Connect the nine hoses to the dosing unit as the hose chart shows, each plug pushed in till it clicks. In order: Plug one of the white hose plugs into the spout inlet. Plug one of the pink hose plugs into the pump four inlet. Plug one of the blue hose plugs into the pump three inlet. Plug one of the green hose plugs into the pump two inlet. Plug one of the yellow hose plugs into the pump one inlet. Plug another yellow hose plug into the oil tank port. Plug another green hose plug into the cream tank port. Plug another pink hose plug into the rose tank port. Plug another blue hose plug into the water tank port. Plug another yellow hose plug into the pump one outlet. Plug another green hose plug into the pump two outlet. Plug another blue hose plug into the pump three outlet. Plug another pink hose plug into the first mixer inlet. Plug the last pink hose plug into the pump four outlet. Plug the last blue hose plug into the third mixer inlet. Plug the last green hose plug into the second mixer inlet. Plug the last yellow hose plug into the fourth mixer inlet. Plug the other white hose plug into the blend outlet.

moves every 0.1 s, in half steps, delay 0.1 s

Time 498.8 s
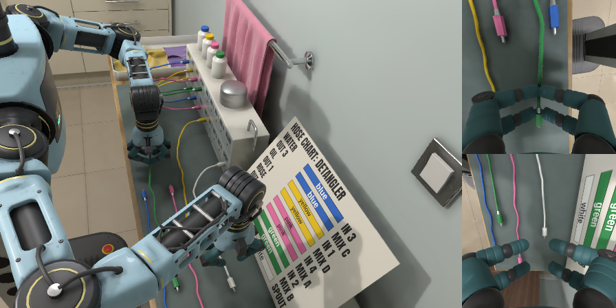C544 R516670348499600499594501534024t519480609i519520609m481520609r481480609e460614295 L459692435501600498401501484000t519507608i519493609m481488609r481511609e429636506

L495496553502538501500
L497496552502542501500
L501496549500544500500
L503496544500546500500
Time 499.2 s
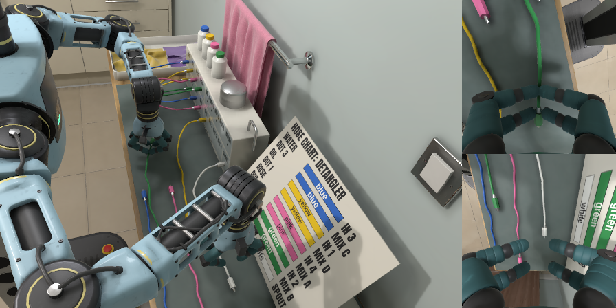C544 R516670348499600499594501534024t519480609i519520609m481520609r481480609e460614295 L458691444500600499400500505000t519507608i519493609m481488609r481511609e423633513

L506496538500546500500
L508498535503544499500
L510498529503542499500
L513498528503542499500e496482509
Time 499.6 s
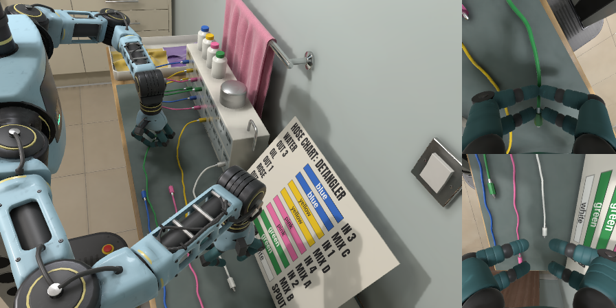C544 R516670348499600499594501534024t519480609i519520609m481520609r481480609e460614295 L459691451500600499405501532000t519507608i519493609m481488609r481511609e420631517

L515498525500542500500
L517500526500540500500
L518500522500538500500
L519500520501538498500
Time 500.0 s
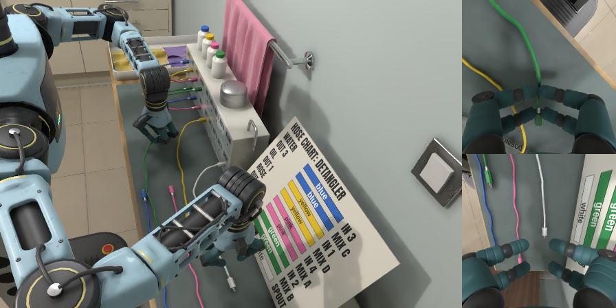C544 R516670348499600499594501534024t519480609i519520609m481520609r481480609e460614295 L462691456500600499416501554000t519507608i519493609m481488609r481511609e419628518

L520498518501536498500
L520500518501536498500
L521500517500534500500
L522500515500532500500
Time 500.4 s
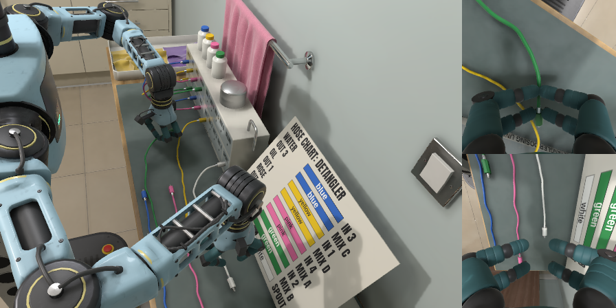C544 R516670348499600499594501534024t519480609i519520609m481520609r481480609e460614295 L466691459500600499430501571000t519507608i519493609m481488609r481511609e419627519

L523500511500530500500
L525500512501528498500
L525502512501528498500
L525504512501528498500
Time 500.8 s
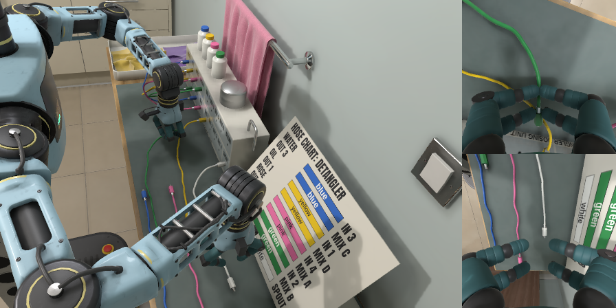C544 R516670348499600499594501534024t519480609i519520609m481520609r481480609e460614295 L470691461500600499445500583000t519507608i519493609m481488609r481511609e420626518

L524506509501526498500
L524508509501524498500
L524508509500520500500
L524506509500518500500
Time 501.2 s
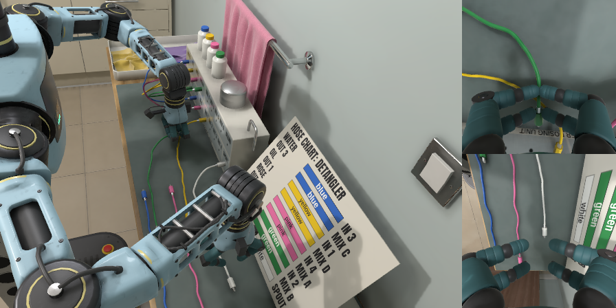C544 R516670348499600499594501534024t519480609i519520609m481520609r481480609e460614295 L475692463500600500458500591000t519507608i519493609m481488609r481511609e422626517

L524502509498512499500
L523500511499508497500
L523500511
L523500509
